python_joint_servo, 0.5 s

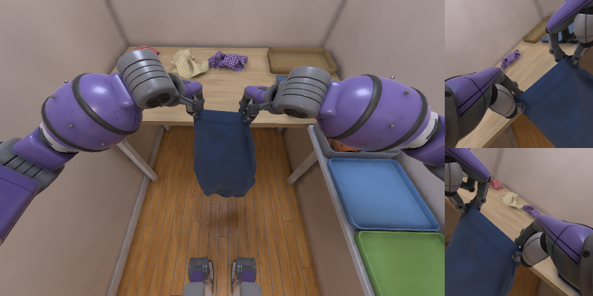R joints 84 47 -70 125 36 -71 66, 495 -71 959, 10 17 -98, 97 21 13, 1, tips 16 38 124, 24 55 125, 6 54 124, -10 43 56. L joints 74 38 -54 124 33 -88 49, 497 79 971, 9 0 -100, -96 26 -9, 0, tips 16 -41 123, 25 -54 126, 5 -52 124, -10 -43 56. Torso joints 443. Base. Head 0 57. Camera 151 0 1314, 54 0 -84, 0 -100 0
right.servo_j([1.465, 0.828, -1.217, 2.182, 0.620, -1.231, 1.158])
right.gripper.move(0.001)
right.move_thumb(0.016, 0.038, 0.124)
right.move_index(0.024, 0.055, 0.125)
right.move_middle(0.006, 0.054, 0.124)
right.move_ring(-0.010, 0.043, 0.056)
left.servo_j([1.299, 0.668, -0.939, 2.167, 0.581, -1.530, 0.855])
left.gripper.move(0.000)
left.move_thumb(0.016, -0.041, 0.123)
left.move_index(0.025, -0.054, 0.126)
left.move_middle(0.005, -0.052, 0.124)
left.move_ring(-0.010, -0.043, 0.056)
torso.move(0.443)
base.move(0.000, 0.000, 0.000)
head.move(-0.001, 0.999)

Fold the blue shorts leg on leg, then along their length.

right.servo_j([1.341, 0.795, -1.281, 2.059, 0.493, -1.109, 1.175])
right.gripper.move(0.000)
right.move_thumb(0.018, 0.058, 0.115)
right.move_index(0.021, 0.044, 0.121)
right.move_middle(0.005, 0.045, 0.120)
right.move_ring(-0.010, 0.042, 0.056)
left.servo_j([1.183, 0.671, -1.003, 2.047, 0.492, -1.348, 0.821])
left.move_thumb(0.018, -0.060, 0.115)
left.move_index(0.021, -0.042, 0.121)
left.move_middle(0.005, -0.044, 0.120)
